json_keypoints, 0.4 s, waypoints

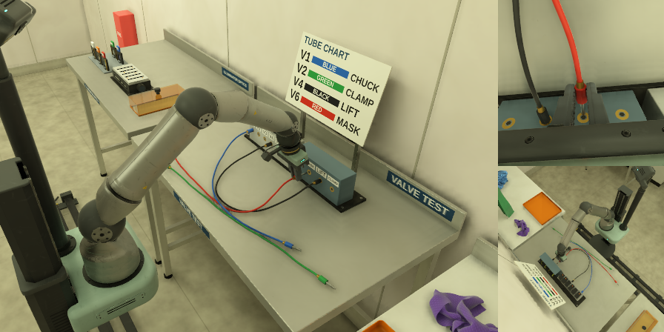R 673 -10 69, 26 1 -97, 1 100 1, 13. Base. Camera -93 -887 907, 45 69 -57, 83 -55 0
{"arm": {"points": [642.1, -10.4, 184.8, 673.2, -26.4, 68.8, 673.4, 7.0, 69.0]}, "base": [0.0, 0.0, 0.000]}

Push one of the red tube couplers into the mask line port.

{"arm": {"points": [646.5, -11.6, 184.9, 677.6, -21.0, 68.9, 677.7, -1.0, 69.0]}}
